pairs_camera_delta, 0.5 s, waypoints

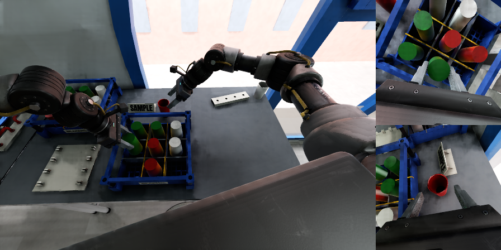R -85 -123 691, -67 45 59, -4 -81 58, 76. L -223 58 542, 33 47 82, 29 78 -56, 48. Base. Head -17 54. Camera 1450, 0 -58 -81

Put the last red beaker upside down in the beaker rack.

R: position x=-41 y=+25 z=+35 rotation rx=-0.3 ry=+0.0 rz=-0.2 grip=-40 | L: position x=+2 y=+23 z=+34 rotation rx=+0.5 ry=+0.0 rz=+0.0 grip=-10 | base forward=+0 left=+0 turn_left=+0.0
